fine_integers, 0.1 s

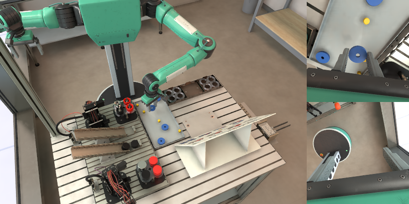R 294 -449 1169, -1 -1 -100, 0 -100 1, 110. L 547 132 872, 0 0 -100, 52 -86 0, 40. Base. Camera 1331 -14 1926, -61 12 -78, 21 98 -1
29438,-44870,116879,31337,3,-172,11000,54692,13177,87172,-30212,-8437,-11,4000,0,0,0

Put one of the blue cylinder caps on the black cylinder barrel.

29459,-44919,116854,31342,2,-178,11000,54872,10737,91887,-30041,-9026,-10,2840,-2,1,3
